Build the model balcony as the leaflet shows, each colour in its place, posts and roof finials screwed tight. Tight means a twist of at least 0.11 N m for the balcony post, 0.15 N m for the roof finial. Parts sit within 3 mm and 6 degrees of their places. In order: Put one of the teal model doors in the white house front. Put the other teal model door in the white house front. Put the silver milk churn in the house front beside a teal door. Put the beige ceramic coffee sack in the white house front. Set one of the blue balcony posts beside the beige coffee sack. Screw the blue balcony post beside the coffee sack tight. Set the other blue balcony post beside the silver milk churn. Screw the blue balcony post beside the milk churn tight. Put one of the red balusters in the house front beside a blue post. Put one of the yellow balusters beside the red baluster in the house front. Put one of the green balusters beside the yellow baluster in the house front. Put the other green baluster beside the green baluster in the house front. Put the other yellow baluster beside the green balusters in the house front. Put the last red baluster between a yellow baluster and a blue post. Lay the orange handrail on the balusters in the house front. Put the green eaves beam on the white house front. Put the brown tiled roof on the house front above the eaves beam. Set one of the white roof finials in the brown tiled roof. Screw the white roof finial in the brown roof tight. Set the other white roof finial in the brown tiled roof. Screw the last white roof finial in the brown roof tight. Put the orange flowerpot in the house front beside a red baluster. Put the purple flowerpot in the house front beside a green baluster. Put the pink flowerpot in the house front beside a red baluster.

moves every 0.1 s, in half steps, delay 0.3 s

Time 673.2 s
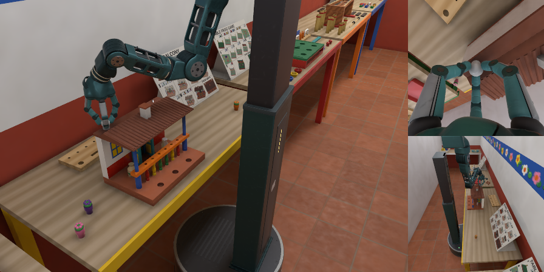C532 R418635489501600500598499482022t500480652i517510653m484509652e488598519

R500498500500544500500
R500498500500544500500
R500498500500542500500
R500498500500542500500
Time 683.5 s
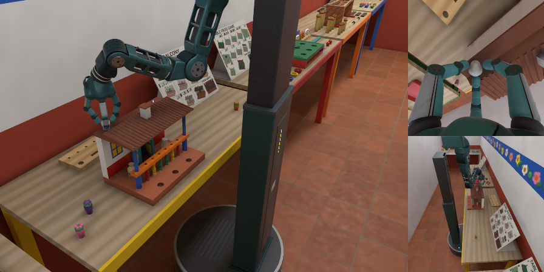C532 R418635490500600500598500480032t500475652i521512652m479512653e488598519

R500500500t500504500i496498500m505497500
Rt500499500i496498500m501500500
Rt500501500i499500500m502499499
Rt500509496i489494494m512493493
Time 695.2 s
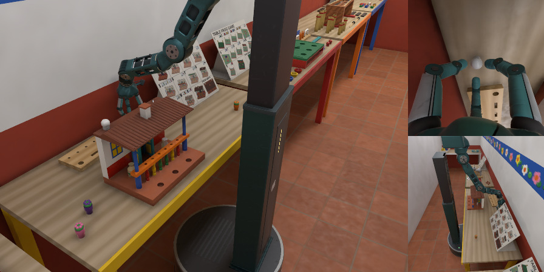C532 R415681591500600500538500407039t500472652i524514652m476514653e475593550

R500520500
R500514500
hold
hold
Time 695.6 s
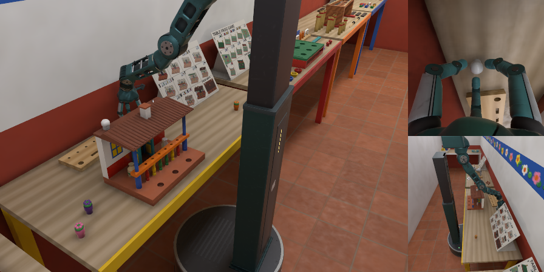C532 R415686591500600500537500407039t500472652i524514652m476514653e470590553

hold
Rt500502500i498499500m503498500
Rt500504500i496498500m505497500
Rt500504500
Rt500504500i496498500m505497500
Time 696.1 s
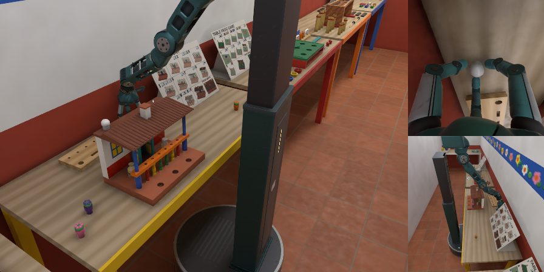C532 R415688591500600500537500407039t500472652i524514652m476514653e468588554

Rt500504500i496498500m505497500
Rt500504500i496498500m505497500
Rt500504500i496498500m505497499
Rt500501499i498499499m503498498
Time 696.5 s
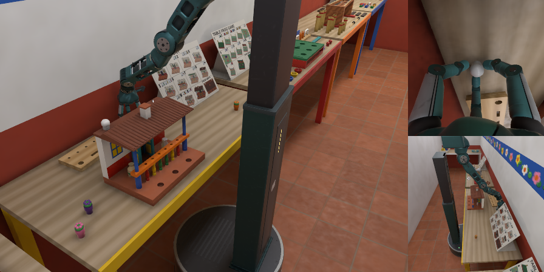C532 R415688591500600500537500407030t500476652i521512652m480511653e468588554

Rt500505497i493496496m508495495
Rt500509496i488493494m513492493
Rt500511496i487492493m514492493
Rt500510496
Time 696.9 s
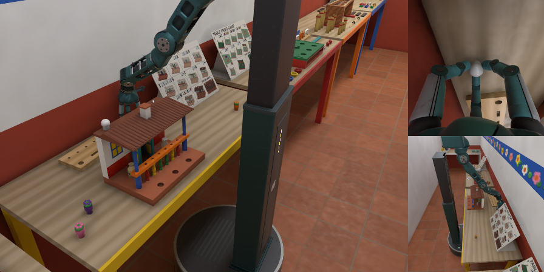C532 R415688591500600500537500407025t500479652i519511653m483510653e468588554

hold
hold
hold
hold
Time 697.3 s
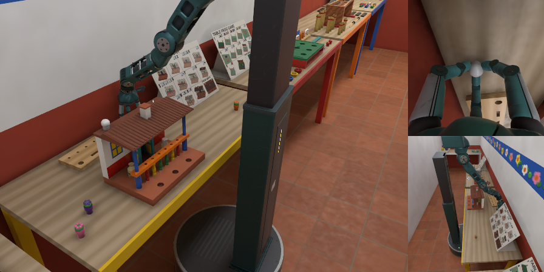C532 R415688591500600500537500407022t500480652i518510652m484509652e468588554

R500498500
R500494500
R502490500
R502484498
R504474498
R504464496
R507458489504496498500
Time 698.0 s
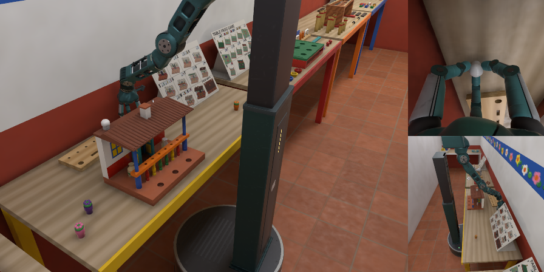C532 R415687591500600500537500407022t500480652i518510652m484509652e470589553

R512454483506494495500
R516452476504492496500
R519452472502490496500
R523450466502490498500
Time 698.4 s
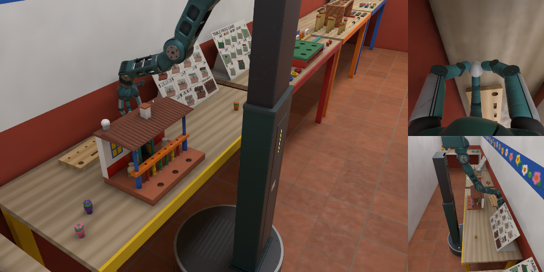C532 R416680590501600501539501408022t500480652i518510652m484509652e477594549

R526450461500488498500
R532450455498486496500
R533450450496484496500
R535448448496482496500
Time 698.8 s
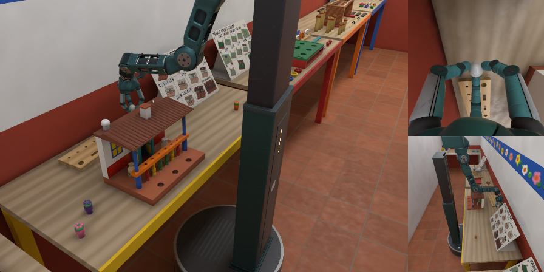C532 R420669584502600504545503411022t500480652i518510652m484509652e487599543

R537448448496482496500
R537448450496480496500
R535444450496478498500
R533442452496478498500
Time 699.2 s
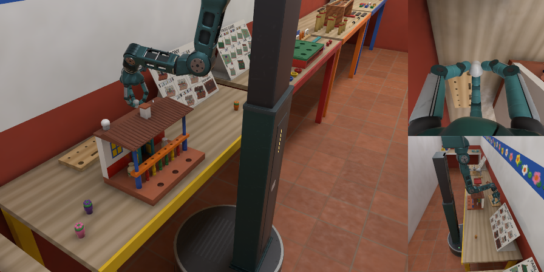C532 R426659574504600503554500416022t500480652i518510652m484509652e498602538

R534442454496476498500
R533444452496474498500
R535446448496474498500
R537448446496472500500
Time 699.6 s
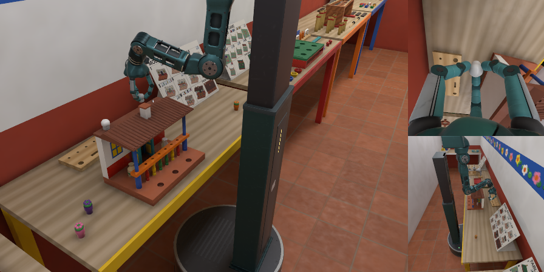C532 R436645562505600501568498426022t500480652i518510652m484509652e507603535

R537450444494468501500i489492494m512492493
R533458450496468500500i489492494
R526468459498470502500i489492494m512492494
R519482470498474504500t500510495i489492494
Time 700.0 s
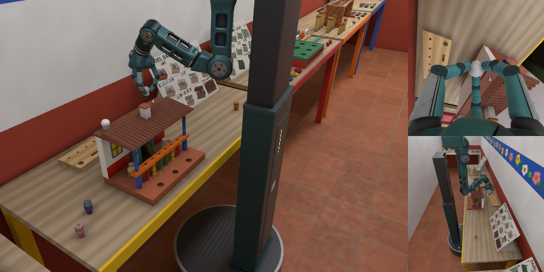C532 R443633551504600500581496442022t500480652i518510652m484509652e515603534

R512494481498478504500i489492494m512492494
R507502489500484504500i489492494
R501506494500492502500i489492495m512492494
R500506498i489492495m512492494
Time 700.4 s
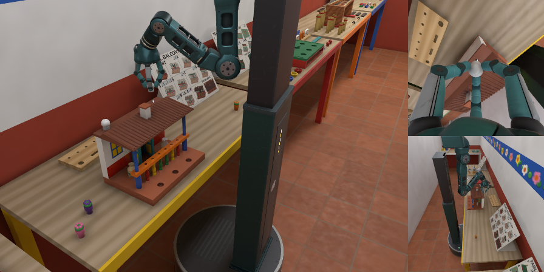C532 R450626542502600500592498462022t500480652i518510651m484509652e521602534

Rt500510496i489492494m512492494
R500500500500500500500i489492494m512492494
Ri489492494m512492494
R500502500i489492494m512492494
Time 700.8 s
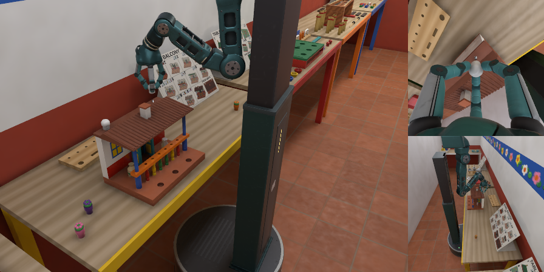C532 R450626540501600500595500469022t500480651i518510652m484509652e524602534

R500506500i489492494
R500512498i489492494m512492493
R502520498500500502500i489492494m512492493
R502526498i489492494m512492493
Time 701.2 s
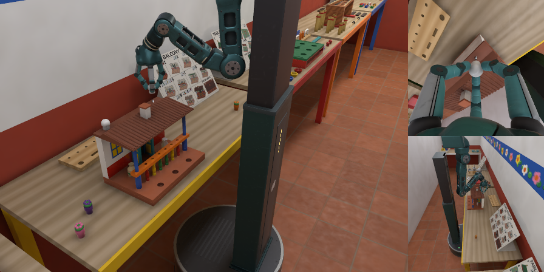C532 R450626540500600500595500469022t500480652i517510652m484509652e524602534

R502524498i489491494m512492494
R500518500i489491494m512492494
R500510500i489491494m512492494
Ri489491494m512492493
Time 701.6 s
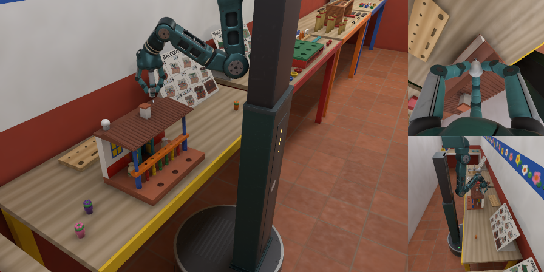C532 R451631540500600500595500469022t500480652i517510652m485509652e527601534

Ri489491494m512492493
Ri489491494m512492493
Ri489491494m511492494
R498500502i489491494m511492494
